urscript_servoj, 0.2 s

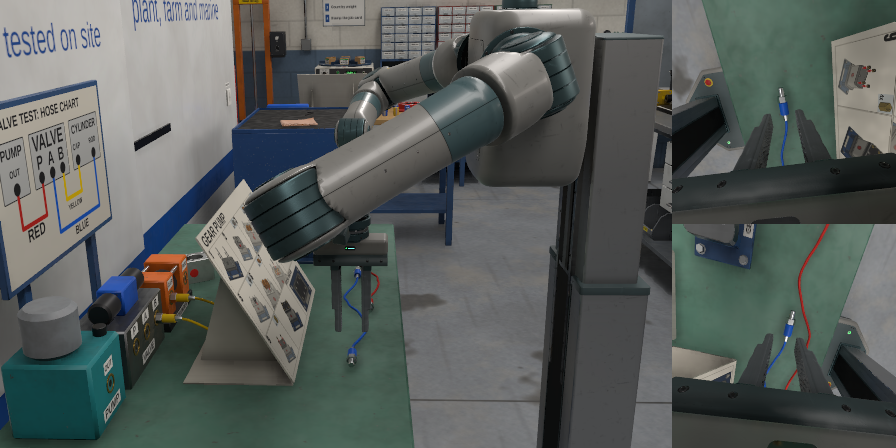R joints 66 61 -98 141 -120 82 168, 358 -274 89, 0 0 -100, -100 -9 0, 34. L joints 68 36 -104 138 58 -86 14, 350 137 70, 0 1 -100, 100 -2 0, 36. Torso joints 799. Base. Camera 307 1303 607, 6 -96 -29, -100 -5 -2
servoj([1.1571, 1.0568, -1.7094, 2.4529, -2.0934, 1.4257, 2.9332]) # right
rq_move(187) # right
servoj([1.1856, 0.6334, -1.8110, 2.4015, 1.0147, -1.5045, 0.2394]) # left
rq_move(183) # left
set_torso([0.799])
set_base([0.000, 0.000, 0.0000])

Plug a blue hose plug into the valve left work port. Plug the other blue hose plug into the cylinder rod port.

servoj([1.0981, 1.0475, -1.7499, 2.4131, -2.1793, 1.3783, 2.9618]) # right
servoj([1.1557, 0.6309, -1.8293, 2.3718, 0.9725, -1.4853, 0.2260]) # left
set_torso([0.801])
set_base([0.000, 0.000, -0.0001])
